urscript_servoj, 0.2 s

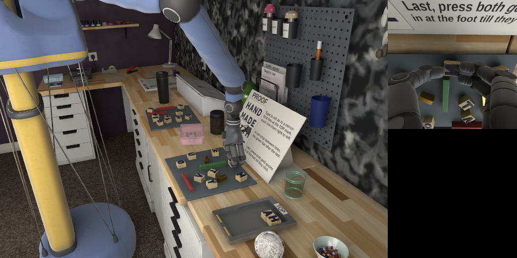R joints 77 60 -125 85 -43 -3 -143, 631 -606 769, 0 0 -100, -20 -98 0, 28, tips 0 -27 159, 15 24 160, -15 23 160. Torso joints 932. Base. Camera -36 -1573 1460, 41 82 -41, 89 -46 -4
servoj([1.3391, 1.0554, -2.1892, 1.4798, -0.7466, -0.0512, -2.5020])
rq_move(208)
set_thumb([0.000, -0.027, 0.159])
set_index([0.015, 0.024, 0.160])
set_middle([-0.015, 0.023, 0.160])
set_torso([0.932])
set_base([0.000, 0.000, 0.0000])

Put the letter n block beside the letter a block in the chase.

servoj([1.3715, 1.0861, -2.1852, 1.5114, -0.7773, -0.0560, -2.5088])
rq_move(233)
set_thumb([0.000, -0.018, 0.154])
set_index([0.015, 0.016, 0.157])
set_middle([-0.015, 0.015, 0.157])
set_base([0.000, 0.000, 0.0003])
